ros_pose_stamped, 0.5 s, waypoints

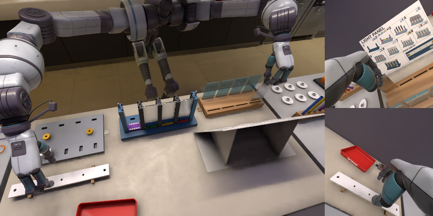R 821 -722 101, 3 0 -100, 98 -18 3, 59, tips 22 19 153, 30 98 155, 5 98 154. L 810 241 167, 4 -1 -100, -98 17 -4, 0, tips 22 -46 153, 29 -67 154, 6 -67 154. Camera 1136 -459 669, -57 27 -78, 41 91 2
right_pose: {position: {x: 0.8209, y: -0.7221, z: 0.1011}, orientation: {x: 0.768, y: 0.640, z: 0.010, w: 0.010}}
right_gripper: {position: 0.0589}
right_thumb: {thumb_x: 0.0216, thumb_y: 0.0187, thumb_z: 0.1532}
right_index: {index_x: 0.0298, index_y: 0.0980, index_z: 0.1546}
right_middle: {middle_x: 0.0054, middle_y: 0.0981, middle_z: 0.1545}
left_pose: {position: {x: 0.8098, y: 0.2414, z: 0.1671}, orientation: {x: -0.642, y: 0.766, z: -0.017, w: 0.014}}
left_gripper: {position: 0.0002}
left_thumb: {thumb_x: 0.0215, thumb_y: -0.0465, thumb_z: 0.1526}
left_index: {index_x: 0.0293, index_y: -0.0668, index_z: 0.1543}
left_middle: {middle_x: 0.0060, middle_y: -0.0672, middle_z: 0.1543}

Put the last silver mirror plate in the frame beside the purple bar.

right_pose: {position: {x: 0.8208, y: -0.7221, z: 0.1012}, orientation: {x: 0.768, y: 0.640, z: 0.010, w: 0.010}}
right_gripper: {position: 0.0592}
right_thumb: {thumb_x: 0.0217, thumb_y: 0.0184, thumb_z: 0.1532}
left_pose: {position: {x: 0.8073, y: 0.2258, z: 0.3029}, orientation: {x: -0.642, y: 0.766, z: -0.017, w: 0.015}}
left_gripper: {position: 0.0000}
left_thumb: {thumb_x: 0.0226, thumb_y: -0.0583, thumb_z: 0.1489}
left_index: {index_x: 0.0290, index_y: -0.0582, index_z: 0.1512}
left_middle: {middle_x: 0.0057, middle_y: -0.0630, middle_z: 0.1522}
